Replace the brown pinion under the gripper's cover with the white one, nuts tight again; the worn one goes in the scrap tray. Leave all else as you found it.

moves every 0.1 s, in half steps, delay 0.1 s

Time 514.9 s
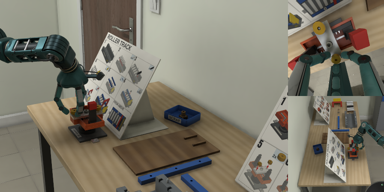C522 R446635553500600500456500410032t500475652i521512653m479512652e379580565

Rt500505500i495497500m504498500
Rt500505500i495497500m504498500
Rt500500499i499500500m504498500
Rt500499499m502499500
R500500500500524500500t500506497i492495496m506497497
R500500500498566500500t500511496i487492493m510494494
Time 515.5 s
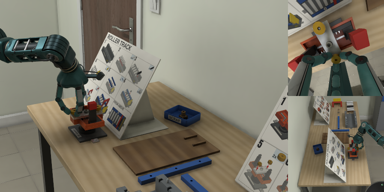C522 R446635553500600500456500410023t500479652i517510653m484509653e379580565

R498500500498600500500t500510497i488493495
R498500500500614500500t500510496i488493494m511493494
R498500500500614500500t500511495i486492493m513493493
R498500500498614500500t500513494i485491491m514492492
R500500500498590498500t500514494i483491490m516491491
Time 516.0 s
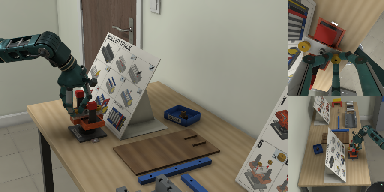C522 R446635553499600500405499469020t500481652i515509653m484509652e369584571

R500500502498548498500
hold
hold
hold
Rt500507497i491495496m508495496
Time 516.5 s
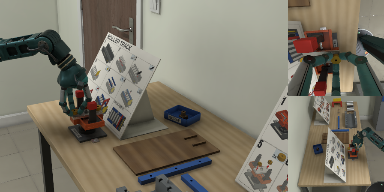C522 R446635553500600500400500509019t500482652i515509652m484509652e366585573

R498500500500498500500t500499500i499500500m501500500
Ri501500500m499500500
R498500500500490500500t500499500i501501500m499501500
R500500500500454502500t500499500i502501500m498501500
R500500500500414502500t500498500m498501500
R500500500502392500500t500496499i503502499m497502499
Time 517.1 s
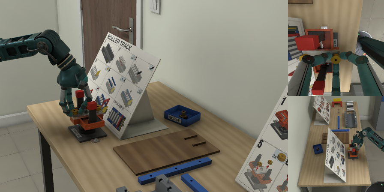C522 R446635553500600500400500503024t500479653i517510653m483510652e366584573

R500500500502388498500t500497500i503502500m498501500
R502498498500386498500i503502500m498501500
R502498498500394500500
R502498498502430500500
hold
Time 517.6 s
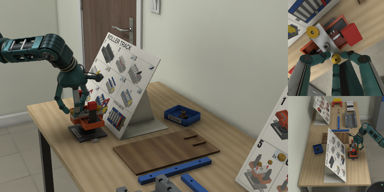C522 R446635553500600499446499416032t500476653i521512653m479512652e377581566

hold
hold
Rt500503500i497498500m502499500
Rt500505500i495497500m504498500
Rt500505500
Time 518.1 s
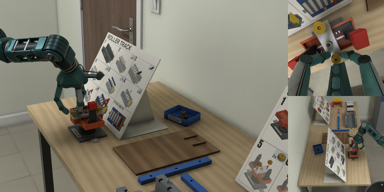C522 R446635553500600500457500410031t500476653i521512653m479512652e379580565

Rt500505500i495497500m504498500
Rt500503500i495497500m504498500
Rt500501499i498499499m501500500
Rt500506497i492496496m506496497
Rt500511495i486492492m512493493
R500500502500506500500t500514494i482490490m516491491
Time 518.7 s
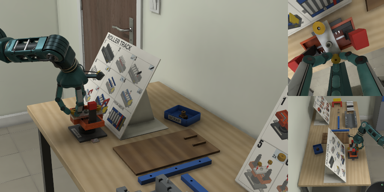C522 R446635553500600500456500410021t500481652i516509653m484509652e379580565

R500500500500544500500i483490490
R500500500498586500500t500513494
R498500502498610500500i484491491
R498500502498614500500
R500500502500614500500
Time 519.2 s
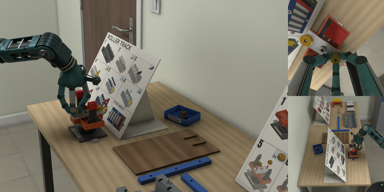C522 R446635553500600500413499450019t500482652i515509652m485509652e372583569

R500500500500608498500
R500500500500570498500
R502498500498528498500
hold
hold
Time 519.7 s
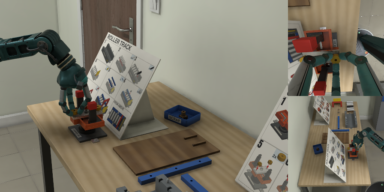C522 R446635553500600500400500509019t500482652i515509652m484509652e366585573

R502500500t500510495i488493493m511493494
R500500500500498502500t500503498i496497498m504498498
Rt500499500i501500500m499500500
R500500500500490500500t500499500
R500500500500454500500t500498500i501501500m499501500
R500500500500414502500t500498500i502501500m498501500
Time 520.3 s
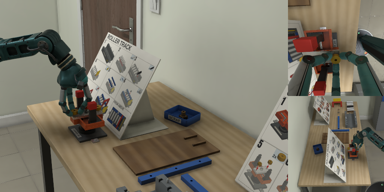C522 R446635553500600500400500507023t500480652i517510653m483510652e366585573

R500500500502392500500t500496500i505503500m496502500
R502500500502388500500t500496500
R502500498502386500500t500498500i503502500
R502500498500394500500
R500498500502432500500
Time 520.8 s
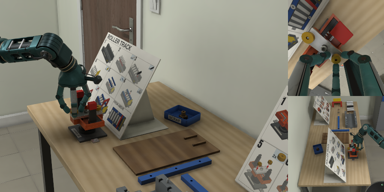C522 R446635553500600499431499427032t500475653i521512653m479512652e374582568

R500498500502472500500
hold
R498500500500500500500
hold
Rt500503500i497498500m502499501
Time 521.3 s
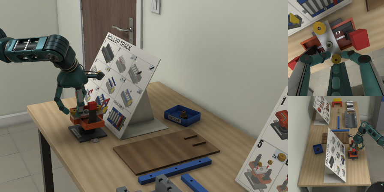C522 R446635553500600500456500410033t500475653i522513653m479512652e379580565

Rt500505500i495497500m504498501
Rt500505500i495497500m504498500
Rt500505500i495497500m505497500
Rt500501500i495497500m505497500
Ri499499499m505497499
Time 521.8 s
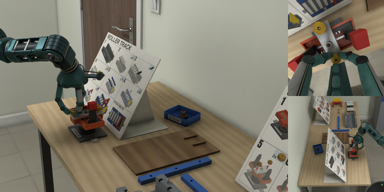C522 R446635553500600500456500410023t500480653i517510653m483510653e379580565

Rt500506497i493496496m506496496
Rt500512495i487492492m511493493
R500502500500508500500
R500500500500544500500
R500500500498586500500
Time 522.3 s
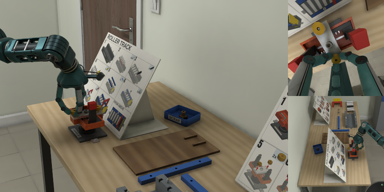C522 R446635553500600500452500412020t500481652i516509652m485509652e379581565

R498500500498610500500i487492494m512493494
R498500500500614500500t500512495i485491493m514492493
R498500500500614500500t500513494i484490491m515491491
R498500500498606500500t500514494m516491491
R500500500498570498500i483490491
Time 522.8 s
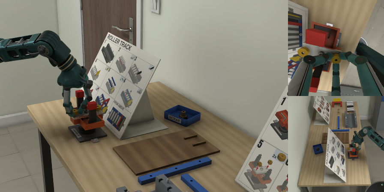C522 R446635553499600500402499478020t500481652i516509653m485509652e368584572

hold
hold
hold
Rt500507497i491495496m508495496
R498500500t500499500i499500500m501500500
R498500500500498500500i501500500m499500500
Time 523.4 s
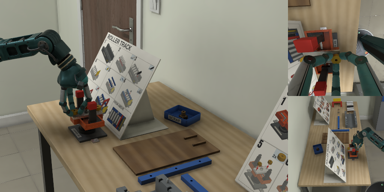C522 R446635553500600500400500509020t500482653i516509653m484509652e366585573

R498500500500490500500t500499500i501501500m499501500
R498502500500454502500t500499500i502501500m498501500
R500502500500414502500t500498500i502501500
R500500498502392500500t500495499i504503499m496502499
R502498498502386500500
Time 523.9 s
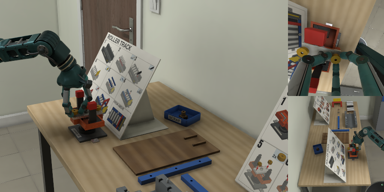C522 R446635553499600499402499479026t500478653i518510653m482510653e367584572

R502498498500386500500t500498500m497502500
R502498500502394500500
R502498500502430500500
hold
R498500500500496500500
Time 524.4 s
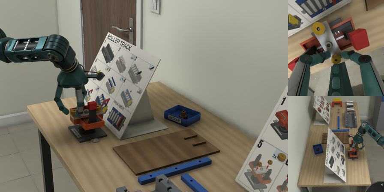C522 R446635553500600500457500410033t500475653i522512652m479512652e379581565

hold
hold
Rt500503500i498499500m502499500
Rt500506500i496498500m504498500
Rm504497500
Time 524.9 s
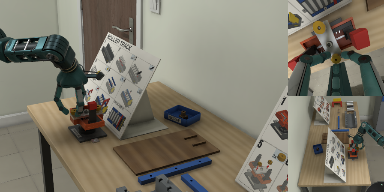C522 R446635553500600500457500410031t500477653i521512652m479512653e379581565

Rt500506500i496498500m504497500
R500500500t500503500i496498500m504497500
Rt500500499i496498500m505497500
Rt500504498i497498498m504498498
Rt500510496i491495495m509495495
Rt500515494i485491492m515491491
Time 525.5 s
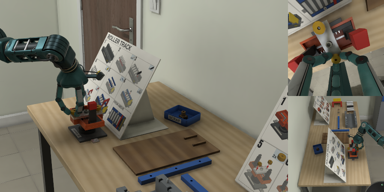C522 R446635553500600500457500410021t500481653i517510652m484509653e379580565

Rt500515493i485491491m516491490
R500500500500508500500
R500500500500544500500i485491492
R500500500500586500500i486491492m515491491
R500498500500610500500
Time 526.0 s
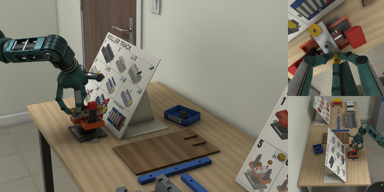C522 R446635553499600500440500420019t500482652i516509652m485509652e377581566

R500498500498614500500
R500500500498614500500
R500500500498606498500
R500498500498568498500
R500498500498528498500
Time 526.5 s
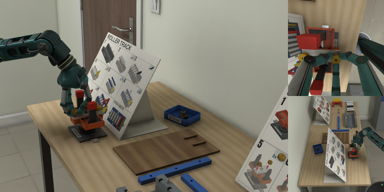C522 R446635553500600500400500504019t500482652i516509652m485509652e367584573

R500498500500506500500
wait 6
Ri486491492m515490491
Ri486491492m515490491
Ri486491492m515490491
Ri486491492m514490491
Rt500507497i493495496m508495496
R500498500500498500500t500499500i499500500m501500500
Ri501500500m499500500
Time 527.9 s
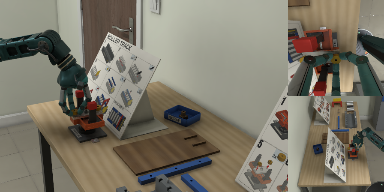C522 R446635553500600500400500509020t500482652i516509652m484509652e366585573

R500498500500498500500t500499500i501501500m499501500
R500498500500474500500t500498499i501501499m499501499
R498500500500434502500i502501499m498501499
R498500500500402502500t500496500i503502500m497502500
R500500500502388500500
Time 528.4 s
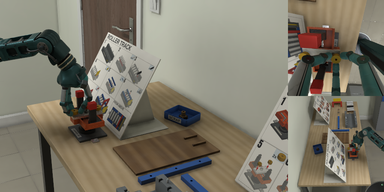C522 R446635553499600499401499488025t500479652i518511651m482510652e367584572

R502500498502386500500i501500500
R502500498502386500500t500499500
R502500500502412500500i500500501m499501500
R500500500502454500500
hold
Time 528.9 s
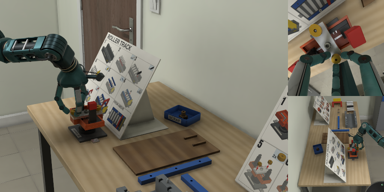C522 R446635553500600500451500413031t500476652i520512652m480512652e378581566

R498500500500498500500i501500500
hold
hold
Rt500505500i496497500m504498500
hold
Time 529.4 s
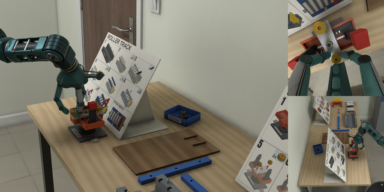C522 R446635553500600500457500410032t500476652i521512653m479512652e379580565

Rt500505500i495497500
Rt500505500i495497500m504498500
Rt500500499i495497500m504498500
Rt500499499i500500499m501499500
R498500500500524500500t500506497i493496496m505497497
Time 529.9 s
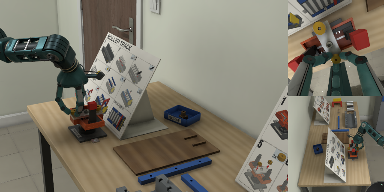C522 R446635553500600500457500410022t500480653i516509654m483510653e379580565

R500500500500568500500t500512496i487492493m511494494
R500500500500602500500t500516494i483490490m515491491
R498500500500614500500t500514494
R498500502498614500500m515491491
R498500502498614500500
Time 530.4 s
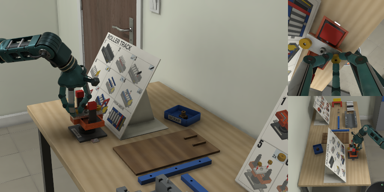C522 R446635553499600500413499450019t500482652i515509652m484509652e371583569

R498498502498590498500
R498498502498548498500
hold
R500498502500502500500
hold
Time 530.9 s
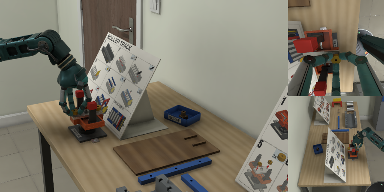C522 R446635553500600500400500509019t500482652i515509652m484509652e366585573

hold
Rt500507497i492495496m508495496
R498500500500498500500t500500499i499500500m501500500
Rt500499500i501500500m499500500
R498500500500490502500t500499500i501501500m499501500
R498500502500454502500t500498500i502501500m498501500
R500500500500414502500t500498500i502501500m498501500
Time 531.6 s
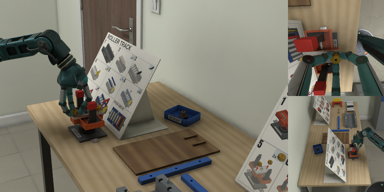C522 R446635553500600500400500506023t500480653i517510653m483510652e366585573

R500500498500392500500t500497500i503502500m498501500
R502500498502388498500
R502500498502388498500i502501500m498501500
R502498498502394500500t500499500
R502498500500430500500
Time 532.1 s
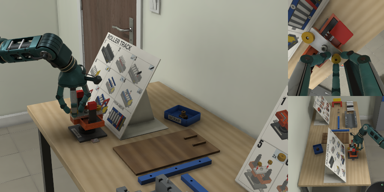C522 R446635553500600500431500428030t500476653i520512653m480511652e374582568

hold
Ri501500500
hold
Rm499500500
hold
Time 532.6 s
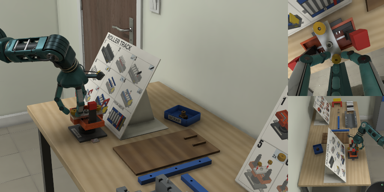C522 R446635553500600500456500410032t500476653i521512653m479512652e379581565

R500502498
hold
hold
R500500500
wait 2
Rt500505500i495497500m504498500
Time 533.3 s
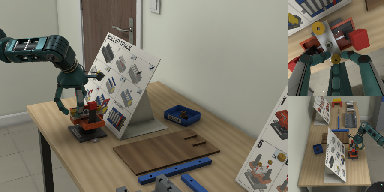C522 R446635553500600500456500410032t500476653i521512653m479512652e379580565

hold
Rt500505500i495497500m504498500
Rt500505500i495497500m504498500
Rt500501500i497498500m504498500
Rt500503499i496498498m503498499
Rt500508496i490494494m509495495
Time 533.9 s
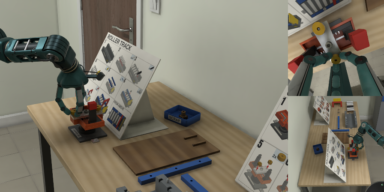C522 R446635553500600500456500410022t500481653i516509654m483510653e379580565

Rt500513493i484491490m514492491
R500500500500522500500t500514493i483490490m516491491
R500500500500566500500m515491492
R500498502500600500500t500511495i487492493m512493494
R500498502500614500500t500510496i488493494m511494495
R500500502500614500500t500511495i487492493m512493494
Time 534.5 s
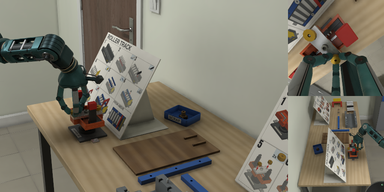C522 R446635553499600500425499434019t500482652i515509652m484509652e373583568

R500500502498614500500t500513494i485491491m514492492
R500498502498590498500i484490491m515491492
R502498500498548498500
R502498500
Rt500511495i487492493m512493494
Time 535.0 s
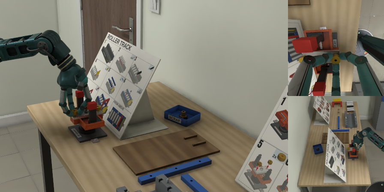C522 R446635553500600500400500507019t500482652i515509652m484509652e366585573

Rt500513494i485491491m514492492
Rt500506497i492495496m507496496
R502500500500498500500t500499500i499500500m501500500
R502500500500496500500i501500500m499500500
Rt500498500i501501500m499501500
R500500500500474500500t500498500i501501500m499501500
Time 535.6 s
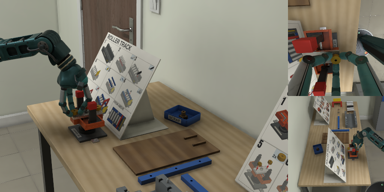C522 R446635553500600500400500508023t500480652i517510653m483510652e366585573

R500500500500432500500t500497500i502501500m498501500
R500500500500400500500t500497500i503502499m497502500
R502500500500390500500m498501500
R500500498500388500500t500498500i503502500
R500500498502386500500m499501500
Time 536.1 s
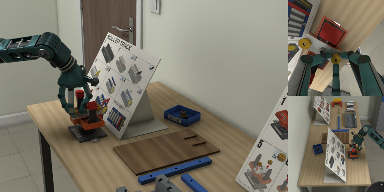C522 R446635553500600499413499451030t500477652i520511652m480512652e370583570

R500500500502410500500
R500498500502454500500
R500500500
hold
R498500500500500502500
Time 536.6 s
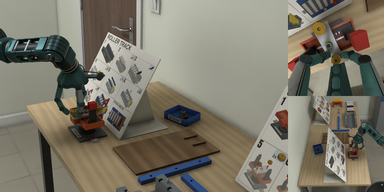C522 R447635553500600500457500410033t500475653i521512653m479512652e379580565

hold
R500500500
Rt500505500i496497500m504498500
hold
Rt500505500i495497500m504498500
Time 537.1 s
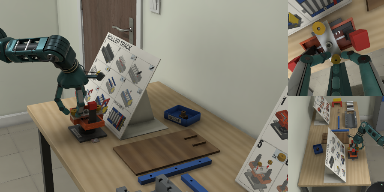C522 R446635553500600500457500410031t500476653i521512653m479512652e379580565

Rt500505500i495497500m504498500
Rt500500499i495497500m504498500
Rt500502499i498499499m501499499
Rt500507497i492496496m507496496
Rt500512495i487492492m513493493
Rt500514493i484490490m516491491
hold
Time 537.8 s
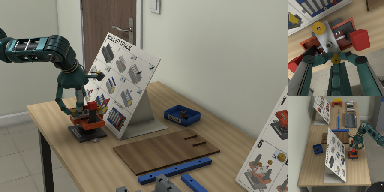C522 R446635553500600500457500410020t500481652i515509652m484509652e379580565

R500500500500524500500t500513494
R498500500500568500500
R498498500498602500500
R498498500498614500500
R498500500498614500500
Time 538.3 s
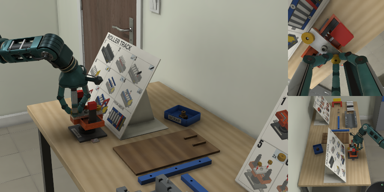C522 R446635553499600500419499442019t500482652i515509652m484509652e374582568

R498500500498614498500
R500498500498590498500
R500498500498548498500
hold
hold
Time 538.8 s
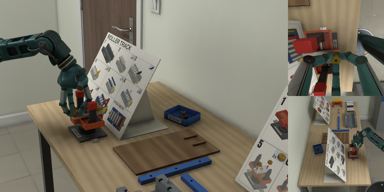C522 R446635553500600500400500510019t500482652i515509652m484509652e366585573

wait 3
R498498502
hold
hold
Rt500509496i488493494m512493494
R500498502500498500500t500503499i496498498m504497498
Rt500499500i501500500m499500500
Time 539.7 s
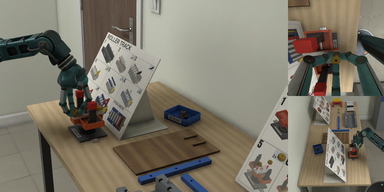C522 R446635553500600500400500509019t500482652i515509652m484509652e366585573

R500498502500490500500t500499500m499501500
R498498500502454500500t500498500i501501500m498501500
R498500500502414502500t500498500m498501500
R500500498500392500500t500497499i502501499m497501500
R502500500500388500500
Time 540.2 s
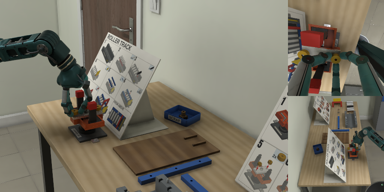C522 R446635553499600500402499478025t500479653i517510653m482510652e368584572

R502498498502388500500t500499500
R502498498502394500500i502501500
R502500500502430498500t500499500
R500500500t500499500m499501500
hold
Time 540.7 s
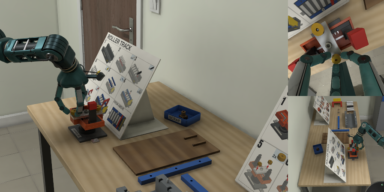C522 R447635553500600500455500411030t500477652i520512652m480512652e378581565

hold
Ri501500500
hold
hold
R500502498
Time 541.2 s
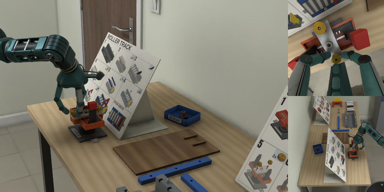C522 R446635553500600500456500410032t500476652i521512652m479512652e379580565

hold
R500502500
hold
hold
Rt500504500i496498500m504498500
hold
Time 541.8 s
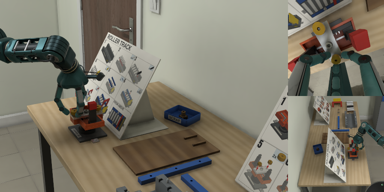C522 R446635553500600500456500410032t500476652i521512652m479512652e379580565

Rt500504500
Rt500504500i496498500m504498500
Rt500504500i496498500m504498500
Rt500499500i499500500m501500500
Rt500504498i494497497m506496497
R500500500t500509495i488493493m512493493
Rt500513494i484491491m516491491
hold
R500498500500524500500
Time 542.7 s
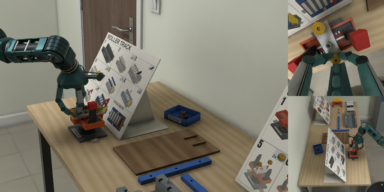C522 R446635553500600500456500410020t500482651i516509652m484509652e379580565

R500498500500566502500
R500498500498600500500i486492492
R500498502498612500500
R500498502498614498500
R500500500500614498500
